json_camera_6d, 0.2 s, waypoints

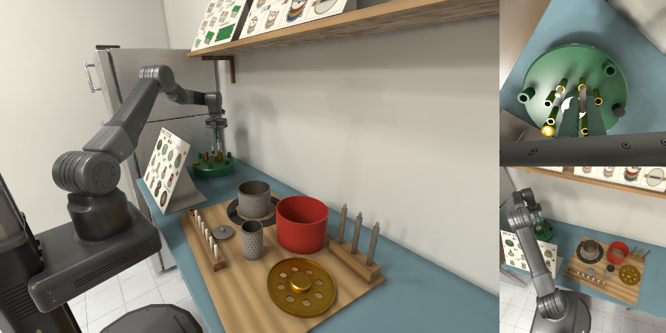R -178 -148 1286, 4 92 38, 97 6 -25, 9. Base. Camera 520, -4 -92 -39
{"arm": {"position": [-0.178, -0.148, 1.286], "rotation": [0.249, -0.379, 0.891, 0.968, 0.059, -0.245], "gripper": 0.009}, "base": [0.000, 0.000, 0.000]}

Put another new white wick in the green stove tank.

{"arm": {"position": [-0.177, -0.119, 1.297], "rotation": [0.245, -0.380, 0.892, 0.969, 0.053, -0.243], "gripper": 0.006}, "base": [0.000, -0.001, 0.000]}
